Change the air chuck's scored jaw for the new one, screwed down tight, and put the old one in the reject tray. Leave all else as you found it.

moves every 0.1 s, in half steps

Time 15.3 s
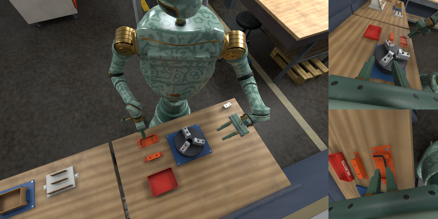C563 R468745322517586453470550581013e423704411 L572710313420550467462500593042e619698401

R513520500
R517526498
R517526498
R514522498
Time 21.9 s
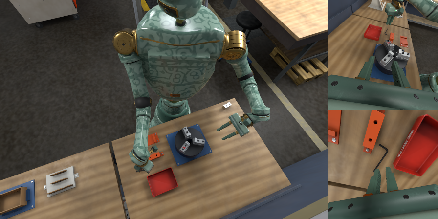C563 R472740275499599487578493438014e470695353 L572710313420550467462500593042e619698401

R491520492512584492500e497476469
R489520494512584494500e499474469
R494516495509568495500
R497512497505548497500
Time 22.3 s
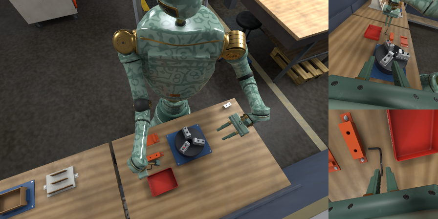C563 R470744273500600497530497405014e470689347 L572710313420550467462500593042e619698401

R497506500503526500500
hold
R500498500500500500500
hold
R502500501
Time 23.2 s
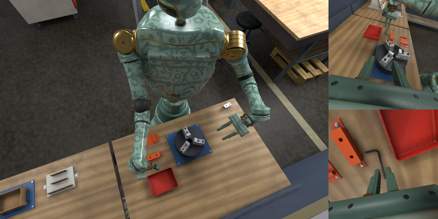C563 R470749274500600499518499402014e470689346 L572710313420550467462500593042e619698401

R501542506
R502532504
R502518501
R500508500
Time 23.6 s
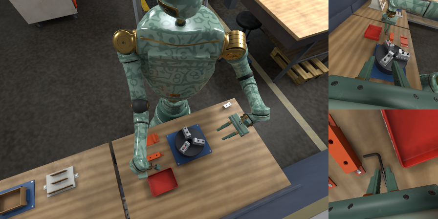C563 R470756274500600499518499402014e468689346 L572710313420550467462500593042e619698401

R500504500
hold
hold
R499502502501502498486
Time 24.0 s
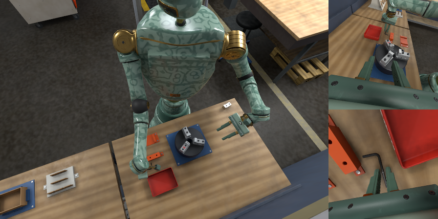C563 R470757274500600499518499402014e468689346 L572710313420550467462500593042e619698401

hold
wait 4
R500500500
R500498500
R500490500
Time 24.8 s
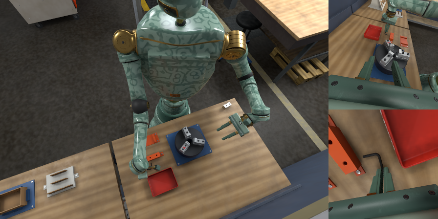C563 R470757274501600499517499402005e468689346 L572710313420550467462500593042e619698401

R500482500
R500472500
R500464503
R500460503
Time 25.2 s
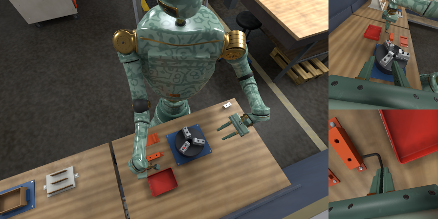C563 R470751274501600499517499402005e470689347 L572710313420550467462500593042e619698401

R500460500
R500468500e503498500
R500480500e497502500
R499492502e497502500
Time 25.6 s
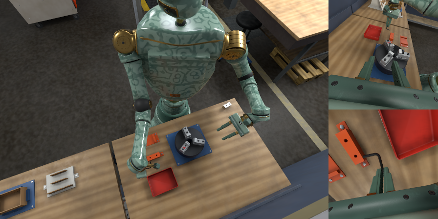C563 R470745275501600499517499402005e471689347 L572710313420550467462500593042e619698401

hold
R500498500
hold
R500498500499496502500
R503492500496482502500
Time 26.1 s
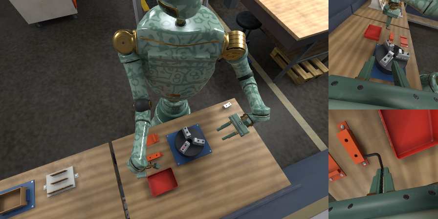C563 R470744274501600499518499402005e471689347 L572710313420550467462500593042e620698401

R503484500493464499500
R505476504492438501500
R507472508489416504500
R509472515487404507500e479530532
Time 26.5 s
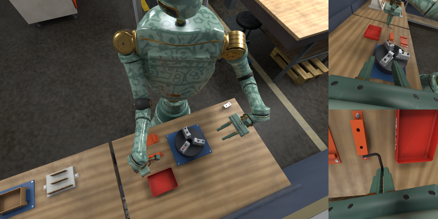C563 R471739275501600492558493419005e470693351 L572710313420550467462500593042e620698401

R510478523490400510500
R508486532494398511500
R508492538497398510500
R508498545498398512500e462526534
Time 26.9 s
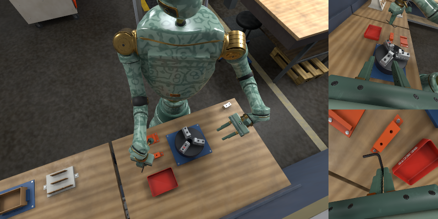C563 R473736281502599485598495481005e465699359 L572710313420550467462500593042e619698401

R507504549500398513500e455524533
R506508553502398514500e455520533
R505512558504398514500
R503514564507398513500
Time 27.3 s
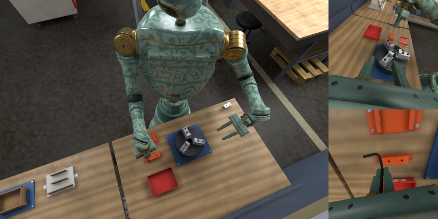C563 R475737292503599486584505555005e455704366 L572710313420550467462500593042e619698401

R501514565508398512500
R499516568510398510500
R498518573512400510500
R497522577514402508500
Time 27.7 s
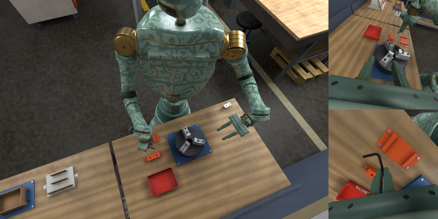C563 R475740307502600493522506597005e445707374 L572710313420550467462500593042e619698401

R494528577518408507500
R491538565517428504500
R492542545513452503500
R496536525507474501500
